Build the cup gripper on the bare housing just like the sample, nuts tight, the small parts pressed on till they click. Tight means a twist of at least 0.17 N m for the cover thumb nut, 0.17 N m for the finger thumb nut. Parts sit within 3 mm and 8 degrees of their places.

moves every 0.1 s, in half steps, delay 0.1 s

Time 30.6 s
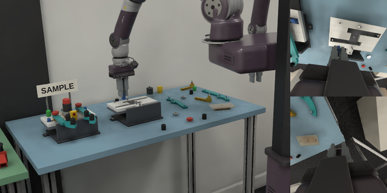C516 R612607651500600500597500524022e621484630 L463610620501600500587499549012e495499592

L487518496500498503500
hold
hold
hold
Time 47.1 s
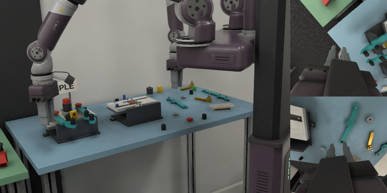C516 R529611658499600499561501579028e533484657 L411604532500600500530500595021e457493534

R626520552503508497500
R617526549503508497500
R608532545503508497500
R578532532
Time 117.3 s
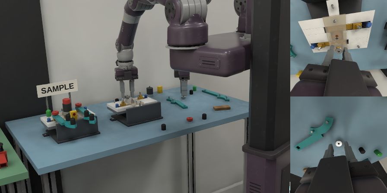C516 R536629690500600500500500600037e553510662 L470617644500600500402500479022e491509600

hold
hold
L503498497500530500500
L503498497501574501500
L503498497501604501500
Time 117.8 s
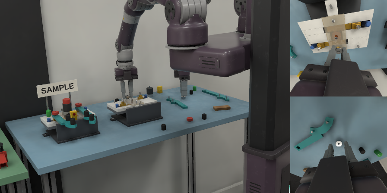C516 R536629690500600500500500600037e553510662 L470617644500600500400500494021e491509600

L503498497499612501500
L503498497499614501500
L501498499499614501500
L500498497501616501500
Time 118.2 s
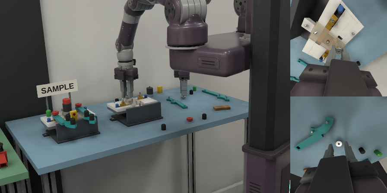C516 R536629690500600500500500600037e553510662 L470617644500600500420500560021e491509600

L500498497501614501500
L500498497500614500500
L501498499499614501500
L501498499499614501500
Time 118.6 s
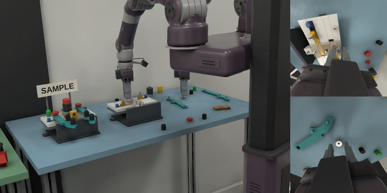C516 R536629690500600500500500600037e553510662 L470617644500600500501500600021e491509600

L501498499500614503500
L501498499500614500500
L501498499500614500500
L501498499499614501500
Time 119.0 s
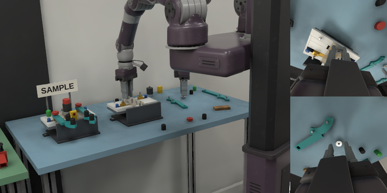C516 R536629690500600500500500600037e553510662 L470617644500600500575500566021e491509600

L501498499500614503500
L501498499500614503500
L501498499501614501500
L501498499499614501500
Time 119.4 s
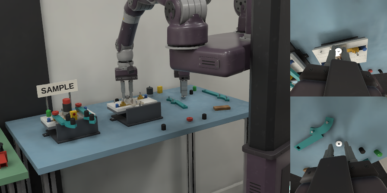C516 R536629690500600500500500600037e553510662 L470617644500600500599500490021e491509600

L501498499499614501500
L501498499500614503500
L501498499501614501500
L501498499501614501500
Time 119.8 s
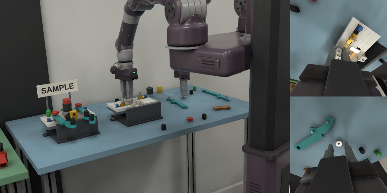C516 R536629690500600500500500600037e553510662 L470617644500600500567500426021e491509600

L501498499501614501500
L503498497501614501500
L503498497500612503500
L503498497500612503500
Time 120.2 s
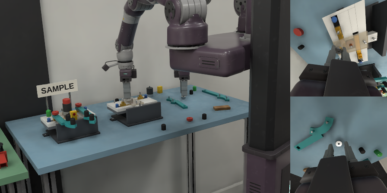C516 R536629690500600500500500600037e553510662 L470617644500600500490500401021e491509600

L503498497500614500500
L503498497500586500500
L503498497500540500500
L503498497500510500500
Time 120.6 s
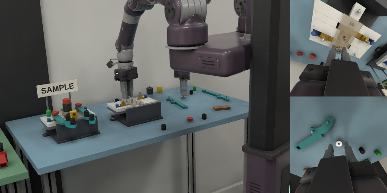C516 R536629690500600500500500600037e553510662 L470617644500600501422500437021e491509600

hold
L503498497500500500515
L503498497500498500509
hold
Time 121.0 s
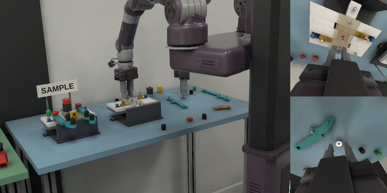C516 R536629690500600500500500600037e553510662 L470617644500600500421500438036e491509600

hold
hold
L499500496500472500500
L500498497500428500500
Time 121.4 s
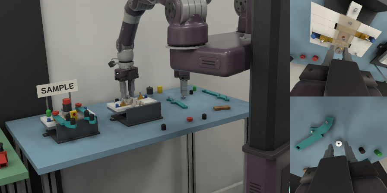C516 R536629690500600500500500600037e553510662 L471617644500600500423500436030e491509600

L500498497501400499500
L500498497501392499500
L500498497500390497500
L501498499499388499500
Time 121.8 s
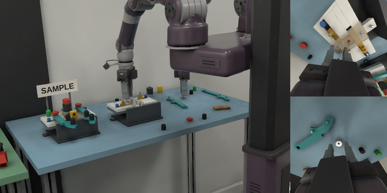C516 R536629690500600500500500600037e553510662 L470618644500600500483500401030e491509600

L500498497500388500500
L500498497500390500500
L500498497501390499500
L501498496501390499500
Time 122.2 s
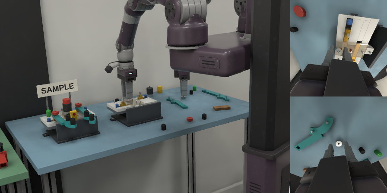C516 R536629690500600500500500600037e553510662 L470617644500600500560500420030e491509600

L501498496501388499500
L500498497500390500500
L500498497500388500500
L501498499501390499500
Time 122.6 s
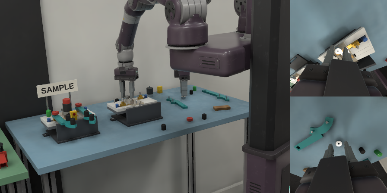C516 R536629690500600500500500600037e553510662 L470617644500600500598500479030e491509600

L500498497501390499500
L500498497501390499500
L500498497501390499500
L500498497501388499500
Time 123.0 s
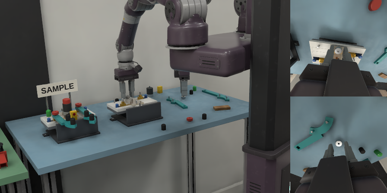C516 R536629690500600500500500600037e553510662 L470617644500600500583500556030e491509600

L500498497501416499500
L501498496500462500500
hold
L500498497500500500500
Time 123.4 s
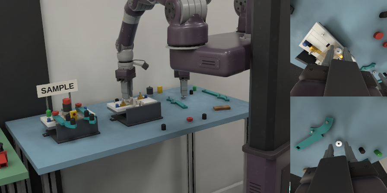C516 R536629690500600500500500600037e553510662 L470617644500600500538500592030e491509600

L500498497500500500470
hold
L501498499
hold
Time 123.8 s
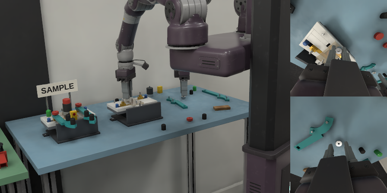C516 R536629690500600500500500600037e553510662 L470617644500600500538500592021e491509600

hold
L501498499500528500500
L501498499500570500500
L501498499500598500500
L501498499500608500500
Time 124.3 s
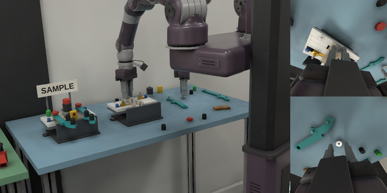C516 R536629690500600500500500600037e553510662 L470617644500600500565500576021e491509600

L501498499500610500500
L500498500500610500500
L500498500500608500500
L500500500501606501500
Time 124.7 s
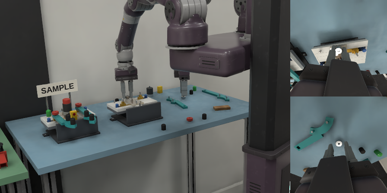C516 R536629690500600500500500600037e553510662 L470617644501600500600499506021e491509600

L501500499501608501500
L501500499500608503500
L501500499500598503500
L501498499501582501500
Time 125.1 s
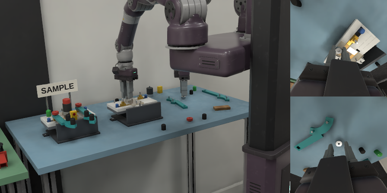C516 R536629690500600500500500600037e553510662 L470618644500600500570500429021e491510600

L501498499500572500500
L501498499500568500500
L501498499501550501500
L501498499501524501500
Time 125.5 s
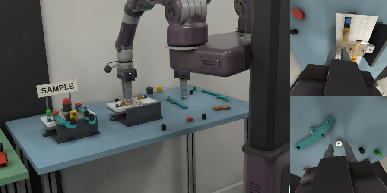C516 R536629690500600500500500600037e553510662 L470618644500600500534499406021e491510600

hold
hold
L501498499500510500500
L501498499500522500500
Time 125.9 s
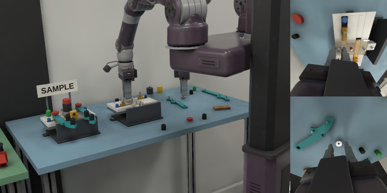C516 R536629690500600500500500600037e553510662 L470618644500600500527500404021e491510600

L501498499500540500500
L501498499500558500500
L501498499500566500500
L501498499503562500500
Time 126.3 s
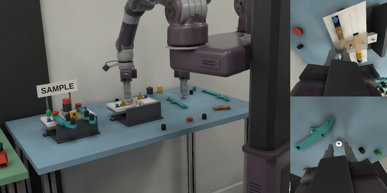C516 R536629690500600500500500600037e553510662 L470618644500600499496499400022e491510600

L499498499503538500500
hold
L500498500500502500500
hold
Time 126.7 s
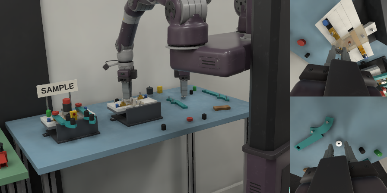C516 R536629690500600500500500600037e553510662 L471618644500600500473500404021e491510600

hold
L500498500501508501500
L500498500501520501500
L500498500501540501500
L500498500500556500500
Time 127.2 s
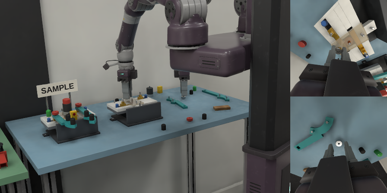C516 R536629690500600500500500600037e553510662 L470618644500600500467500406021e491510600

L500498500500564500500
L500498500501562501500
L500498500503540500500
hold
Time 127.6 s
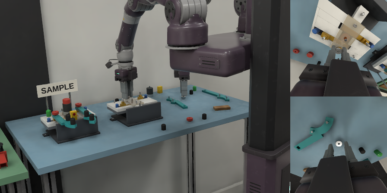C516 R536629690500600500500500600037e553510662 L470618644500600500428500430022e491510600

L501498499500502500500
hold
hold
R499512499 L501498499500500500515
R497524500 L501498499500500500509
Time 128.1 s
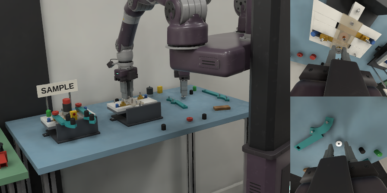C516 R536629690500600500500500600037e553511662 L470618644500600500426500432021e491510600

R497522500
R499514499 L500496497
R500504497 L501478493500498500500
R501500496500500500463 L501462484500490500509
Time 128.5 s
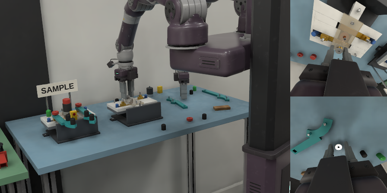C516 R536634690500600500500500600037e553514662 L470617645500600500426500433030e491510600

L501456462501468499500
L500462438501446499500
L500470421500430500500
L501476414499424499500
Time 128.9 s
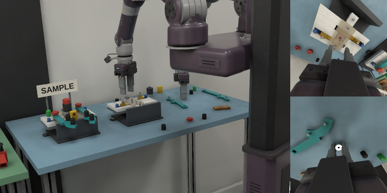C516 R536634690500600500500500600022e553515663 L470610638500600501443501418039e490498596

L501482411499420499500
R499494499 L500484409499420499500
R496482493501496501500 L501488408499420499500
R489468486501488501500 L501490408499420499500
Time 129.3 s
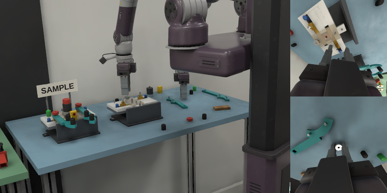C516 R536634690500600500500500600022e553515662 L470606620500600501495501400039e489488588

R476458470500472500500 L501492408499418499500
R462458453499454499500 L501492411499420499500
R452460441499440499500 L500494409499420499500
R445462434500434500500 L500498409499420499500
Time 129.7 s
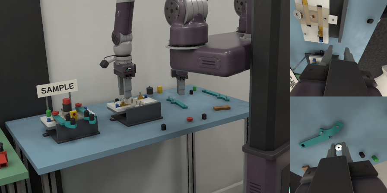C516 R530625683500600500475500597022e547505657 L471603599500600501557501418039e485480578

R442466431500430500500 L501500408499420499500
R442468431500430500500 L501500411499420499500
R440472429499428499500 L501502411500420500500
R440474429499428499500 L503506412500422500500
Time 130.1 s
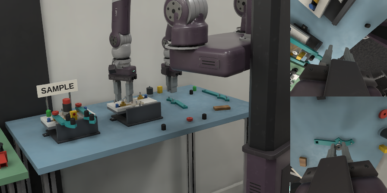C516 R518618669500600501431500572022e539498646 L470603581500600501593500464039e481478568

R442476431499428501500 L501510417499426499500
R442476431499428501500 L501514422499432499500
R442478428500428500500 L504520442500450500500
R442480428500428500500 L504522465500470500500
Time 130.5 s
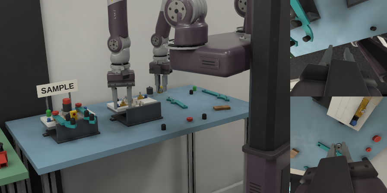C516 R507614656500600501406500533022e533495638 L470605566500600500600500510039e478478560

R440482429497428500500 L504516484500486500500
R440484432497428500500 L503506494
R439486431499426501500
R442490431499428501500e484502473 Le510502493
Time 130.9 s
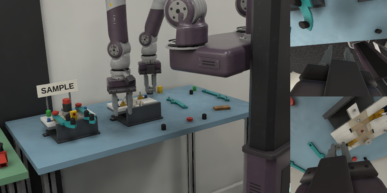C516 R494611642501600500402501481022e527494627 L470609561500600500597500524039e478482557

R448496436500434500500
R456502445500444500500
R469508460499460501500
R482514476499476501500
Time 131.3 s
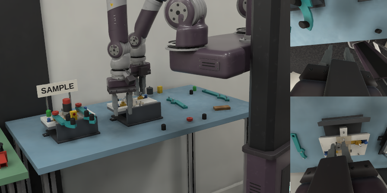C516 R483610628501600501422501438022e521496618 L470608561500600500597500523039e479482556

R491510492500488503500
R500504497
hold
hold
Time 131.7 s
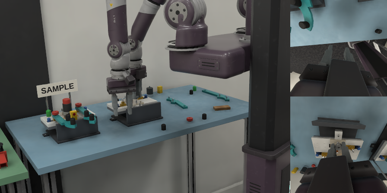C516 R480612625500600500430500429022e520498616 L470609561500600500597500523039e478482557

hold
hold
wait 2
R504498501 L504498501
R506498503 L507498501
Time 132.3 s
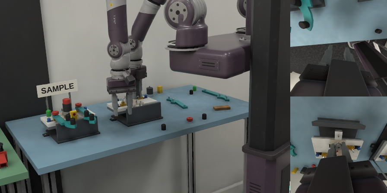C516 R480612625500600500429500429022e520498616 L470609561500600500597500523039e479482557

hold
hold
hold
R503500500
R503504503
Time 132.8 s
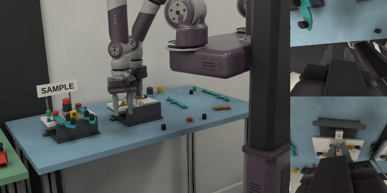C516 R480612626500600500429500429021e520498616 L471609562500600500597500523039e479482557

R503506503
R501506501
R501506501
R503506500
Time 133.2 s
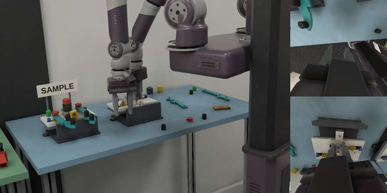C516 R480614626500600500429500429021e520500616 L471609562500600500597500523039e479482557

R503506500
R503508500
R503508500
R503506500
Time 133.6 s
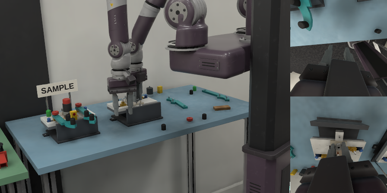C516 R480616626500600500429500429022e519502616 L471609562500600500597500523039e479482557

R504506501
R503498500
hold
hold
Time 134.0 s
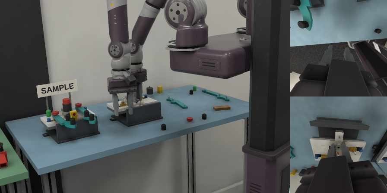C516 R480616626500600500429500429021e519502617 L471609562500600500597500523039e479482557

hold
hold
hold
R504498501500548500500
R506498500500594500500
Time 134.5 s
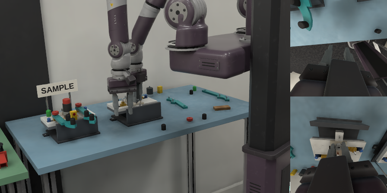C516 R480616626500600500421500439021e519502616 L471609562500600500597500523039e479482557

R506498500500614500500
R506498500499616501500
R506498500499616501500
R504498499499616501500
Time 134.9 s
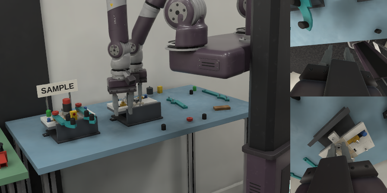C516 R480616626500600500402500518021e519502616 L471609562500600500597500523039e479482557

R504498499499616501500
R504498499499618501500
R504498499499618501500
R503498500497616500500
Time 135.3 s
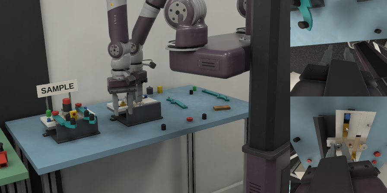C516 R480616626500600500440500580021e519502616 L471609562500600500597500523039e479482557

R503498500497616500500
R503498500499616501500
R503498500500616500500
R504498501499616501500
